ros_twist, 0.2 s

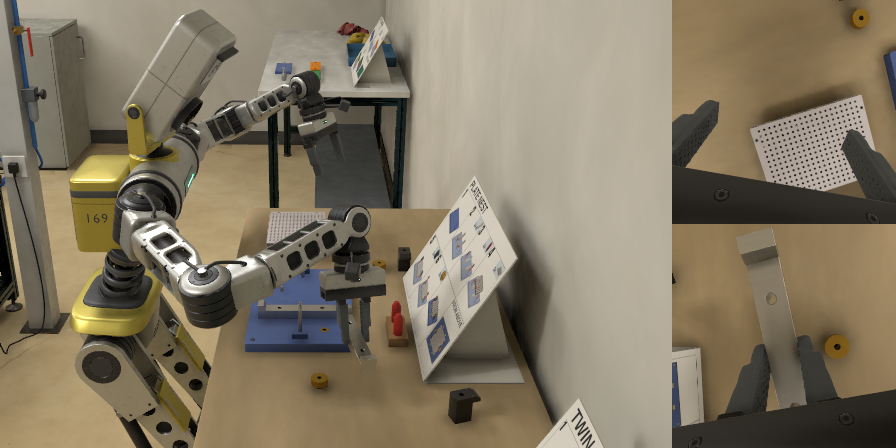R 457 -370 115, 6 -30 -95, -98 -22 1, 26. L 416 317 203, 30 -16 -94, -48 -88 0, 110. Base. Camera 392 -1592 869, 2 92 -40, 100 -2 1

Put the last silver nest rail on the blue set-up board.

right_twist: {linear: {x: -0.082, y: 0.251, z: 0.049}, angular: {x: 0.14, y: 0.05, z: 0.99}}
right_gripper: {position: 0.000}
left_twist: {linear: {x: 0.000, y: 0.000, z: 0.000}, angular: {x: 0.00, y: 0.00, z: 0.00}}
left_gripper: {position: 0.110}
cmd_vel: {linear: {x: 0.000, y: 0.000}, angular: {z: 0.00}}
